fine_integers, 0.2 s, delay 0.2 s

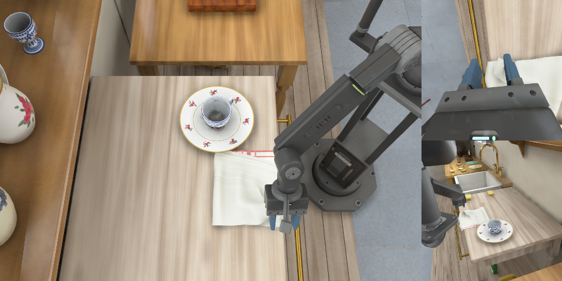R 604 8 67, 33 36 -87, 74 -67 0, 44. Camera 862 46 1039, -27 -30 -92, -72 70 -2
60386,810,6725,-26111,-11600,-6792,4436

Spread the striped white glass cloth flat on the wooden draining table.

60329,827,7427,-26104,-11596,-6785,4736
